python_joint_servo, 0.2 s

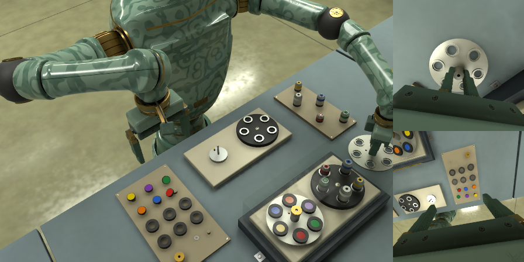R joints 144 55 -114 107 -103 119 -172, 437 -288 1145, 0 0 -100, 0 -100 0, 110. L joints 94 26 -101 46 123 -92 77, 643 287 873, 0 0 -100, 49 -87 0, 21. Torso joints 295. Camera 936 -494 1764, -58 34 -74, 58 81 -8
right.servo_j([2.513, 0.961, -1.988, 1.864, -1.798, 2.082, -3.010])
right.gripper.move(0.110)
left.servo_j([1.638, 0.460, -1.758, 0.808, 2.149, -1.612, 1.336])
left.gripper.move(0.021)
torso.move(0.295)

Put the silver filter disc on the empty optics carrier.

right.servo_j([2.514, 0.963, -1.988, 1.866, -1.798, 2.082, -3.010])
left.servo_j([1.659, 0.472, -1.753, 0.829, 2.160, -1.635, 1.354])
left.gripper.move(0.000)
